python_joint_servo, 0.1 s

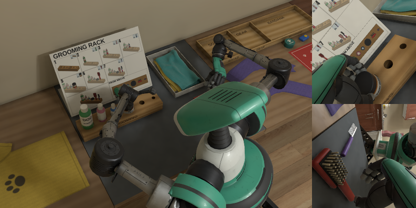R joints 115 110 -111 91 136 -115 -170, 263 -465 64, 30 62 -73, -83 54 12, 37, tips 15 21 124, 21 73 125, 4 73 125, -12 73 121, -27 75 109. L joints 115 5 -106 84 81 -46 36, 531 -169 82, 2 2 -100, -65 76 0, 49, tips 15 -17 124, 21 -81 125, 4 -82 126, -13 -75 122, -28 -77 110. Torso joints 174. Base. Camera -15 642 1272, 29 -57 -77, -88 -48 3
right.servo_j([2.010, 1.921, -1.942, 1.584, 2.367, -2.004, -2.971])
right.gripper.move(0.037)
right.move_thumb(0.015, 0.021, 0.124)
right.move_index(0.021, 0.073, 0.125)
right.move_middle(0.004, 0.073, 0.125)
right.move_ring(-0.012, 0.073, 0.121)
right.move_little(-0.027, 0.075, 0.109)
left.servo_j([2.010, 0.095, -1.845, 1.463, 1.422, -0.800, 0.635])
left.gripper.move(0.049)
left.move_thumb(0.015, -0.017, 0.124)
left.move_index(0.021, -0.081, 0.125)
left.move_middle(0.004, -0.082, 0.126)
left.move_ring(-0.013, -0.075, 0.122)
left.move_little(-0.028, -0.077, 0.110)
torso.move(0.174)
base.move(0.000, 0.000, 0.000)

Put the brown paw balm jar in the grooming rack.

right.move_little(-0.027, 0.076, 0.109)
left.servo_j([2.001, 0.093, -1.851, 1.462, 1.410, -0.793, 0.641])
left.gripper.move(0.035)
left.move_thumb(0.016, -0.042, 0.118)
left.move_index(0.019, -0.066, 0.123)
left.move_middle(0.005, -0.072, 0.124)
left.move_ring(-0.012, -0.073, 0.121)
